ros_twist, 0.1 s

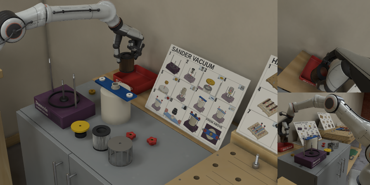R 841 -254 155, -2 1 -100, 96 -27 -3, 63, tips 22 24 176, 34 108 178, 9 108 177, -14 60 80, -31 60 72. Base. Camera -686 -1413 1114, 70 50 -51, 59 -81 1

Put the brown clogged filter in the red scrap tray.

twist: {linear: {x: 0.078, y: -0.024, z: -0.089}, angular: {x: 0.01, y: -0.01, z: -0.05}}
gripper: {position: 0.048}
thumb: {thumb_x: 0.000, thumb_y: 0.000, thumb_z: 0.000}
index: {index_x: 0.000, index_y: 0.000, index_z: 0.000}
middle: {middle_x: 0.000, middle_y: 0.000, middle_z: 0.000}
ring: {ring_x: 0.000, ring_y: 0.000, ring_z: 0.000}
little: {little_x: 0.000, little_y: 0.000, little_z: 0.000}
cmd_vel: {linear: {x: 0.000, y: 0.000}, angular: {z: 0.00}}
